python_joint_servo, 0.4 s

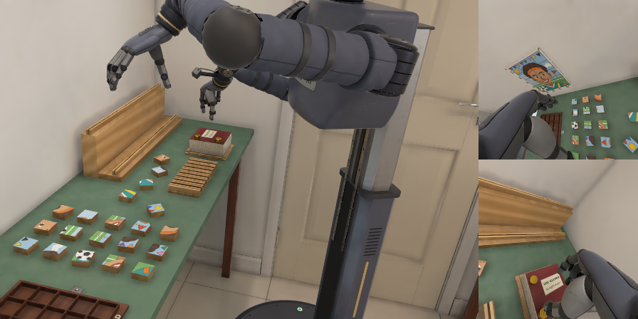R joints -34 26 32 137 4 -99 67, 253 -492 945, 1 0 -100, 22 -98 1, 35, tips 15 13 124, 15 81 126, 6 44 74, -10 40 66, -21 39 59. L joints 99 16 -85 106 64 -94 88, 508 -29 1183, 0 0 -100, -100 0 0, 96, tips 15 12 123, 21 -106 124, 4 -106 125, -13 -107 122, -28 -104 102. Torso joints 794. Base. Camera 567 968 1470, -26 -87 -42, -96 25 8
right.servo_j([-0.600, 0.449, 0.564, 2.399, 0.063, -1.720, 1.176])
right.gripper.move(0.035)
right.move_thumb(0.015, 0.013, 0.124)
right.move_index(0.015, 0.081, 0.126)
right.move_middle(0.006, 0.044, 0.074)
right.move_ring(-0.010, 0.040, 0.066)
right.move_little(-0.021, 0.039, 0.059)
left.servo_j([1.733, 0.273, -1.484, 1.844, 1.110, -1.645, 1.533])
left.gripper.move(0.096)
left.move_thumb(0.015, 0.012, 0.123)
left.move_index(0.021, -0.106, 0.124)
left.move_middle(0.004, -0.106, 0.125)
left.move_ring(-0.013, -0.107, 0.122)
left.move_little(-0.028, -0.104, 0.102)
torso.move(0.794)
base.move(0.000, 0.000, 0.000)

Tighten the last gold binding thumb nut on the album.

right.servo_j([-0.623, 0.450, 0.620, 2.476, 0.107, -1.787, 1.159])
right.gripper.move(0.060)
right.move_thumb(0.015, -0.003, 0.124)
right.move_index(0.015, 0.098, 0.126)
right.move_middle(0.006, 0.044, 0.073)
right.move_little(-0.021, 0.039, 0.060)
